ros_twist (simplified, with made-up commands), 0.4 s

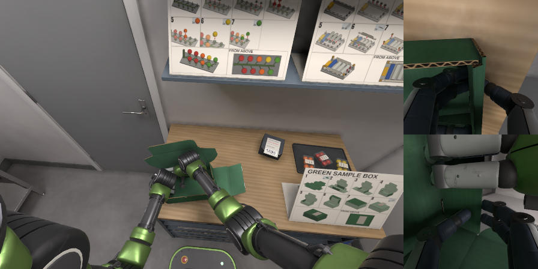R 473 213 950, -4 74 -67, -16 65 74, 14, tips 0 -9 145, 12 23 148, -12 21 148. L 413 207 903, 12 -19 -97, 2 98 -19, 4, tips 0 12 141, 12 -10 143, -12 -7 143. Base. Head 5 53. Camera 104 7 1832, 60 5 -80, 8 -100 0

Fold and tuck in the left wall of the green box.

right_twist: {linear: {x: 0.001, y: -0.015, z: 0.006}, angular: {x: 0.00, y: 0.01, z: 0.03}}
right_gripper: {position: 0.000}
right_thumb: {thumb_x: 0.000, thumb_y: 0.049, thumb_z: -0.033}
right_index: {index_x: 0.000, index_y: -0.047, index_z: -0.022}
right_middle: {middle_x: 0.000, middle_y: -0.047, middle_z: -0.020}
left_twist: {linear: {x: 0.001, y: 0.001, z: 0.004}, angular: {x: 0.05, y: -0.05, z: 0.15}}
left_gripper: {position: 0.000}
left_thumb: {thumb_x: 0.000, thumb_y: 0.000, thumb_z: 0.000}
left_index: {index_x: 0.000, index_y: 0.000, index_z: 0.000}
left_middle: {middle_x: 0.000, middle_y: 0.000, middle_z: 0.000}
cmd_vel: {linear: {x: 0.000, y: 0.000}, angular: {z: -0.002}}
head: {pan: 0.00, tilt: 0.00}
